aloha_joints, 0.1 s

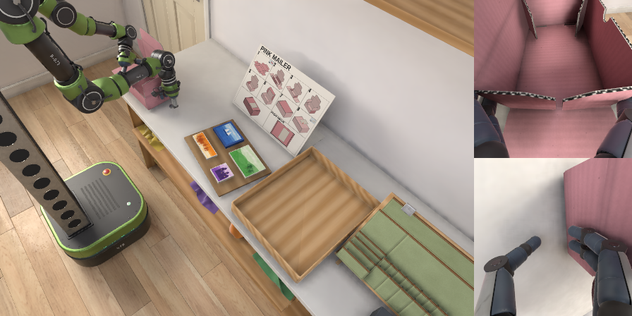R joints -10 6 83 -18 -92 -80, 493 -128 45, 0 37 -93, -1 93 37, 39, tips 0 -26 146, 12 30 148, -12 30 147. L joints 9 25 32 34 -107 -43, 481 104 25, 6 -85 -52, -99 3 -16, 126, tips 0 97 131, 12 -92 134, -12 -81 142. Torso joints 731. Base. Camera 9 -1153 1089, 40 45 -80, 77 -63 4
[0.156, 0.439, 0.558, 0.599, -1.872, -0.752, 1.00, 0.000, 0.097, 0.131, 0.012, -0.092, 0.134, -0.012, -0.081, 0.142, -0.178, 0.103, 1.447, -0.310, -1.602, -1.403, 0.31, 0.000, -0.026, 0.146, 0.012, 0.030, 0.148, -0.012, 0.030, 0.147, 0.731, 0.000, 0.000, 0.000]

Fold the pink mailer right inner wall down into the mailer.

[0.114, 0.425, 0.586, 0.626, -1.848, -0.689, 1.00, 0.000, 0.080, 0.142, 0.012, -0.087, 0.138, -0.012, -0.075, 0.145, -0.112, 0.086, 1.480, -0.300, -1.588, -1.486, 0.55, 0.000, -0.026, 0.146, 0.012, 0.060, 0.146, -0.012, 0.061, 0.146, 0.731, 0.000, 0.000, 0.000]
